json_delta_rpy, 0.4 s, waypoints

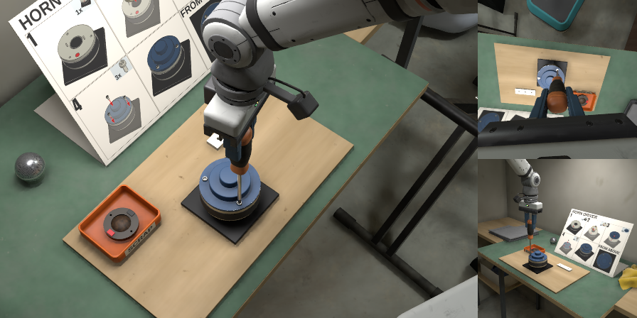R 458 258 247, 0 0 -100, -59 81 0, 29. Camera 0 494 1014, 48 -24 -84, -45 -89 1

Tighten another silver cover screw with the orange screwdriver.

{"arm": {"position": {"x": 0.0, "y": -2.1, "z": -2.3}, "rotation": {"roll": -0.1, "pitch": -0.2, "yaw": -56.5}, "grip": 0.00}}
